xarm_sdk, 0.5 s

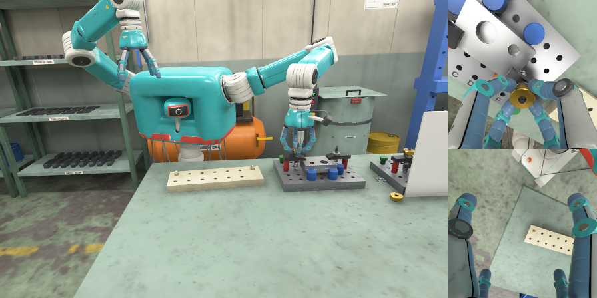R 353 40 320, 0 0 -100, 0 100 0, 126, tips 0 -73 123, 72 0 123, 0 72 123, -72 0 123. L 292 530 94, 0 0 -100, 96 27 0, 24, tips 0 18 123, 18 0 123, 0 -19 123, -19 0 123. Base. Camera 1062 601 395, -87 -35 -36, -36 93 -4
right.set_servo_cartesian([352.7, 40.4, 319.6, 180.0, -0.1, 180.0])
right.set_gripper_position(850)
right.move_thumb(0.0, -72.6, 123.2)
right.move_index(72.4, 0.0, 123.3)
right.move_middle(0.0, 72.4, 123.3)
right.move_ring(-72.4, 0.0, 123.3)
left.set_servo_cartesian([292.0, 529.7, 93.8, -179.9, 0.2, 105.5])
left.set_gripper_position(160)
left.move_thumb(0.0, 18.2, 122.8)
left.move_index(18.5, 0.0, 122.8)
left.move_middle(0.0, -18.9, 122.5)
left.move_ring(-18.8, 0.0, 122.7)
base.move(0.0, 0.0, 0.0)

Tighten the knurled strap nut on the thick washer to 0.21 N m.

right.set_servo_cartesian([352.2, 40.4, 320.0, 180.0, 0.0, 180.0])
left.set_servo_cartesian([291.8, 529.2, 95.2, -180.2, 0.0, 46.7])
left.set_gripper_position(61)
left.move_thumb(0.0, 6.3, 116.9)
left.move_index(2.4, 0.0, 114.8)
left.move_middle(0.0, -3.1, 114.7)
left.move_ring(-3.0, 0.0, 114.8)
base.move(0.1, 0.0, 0.0)
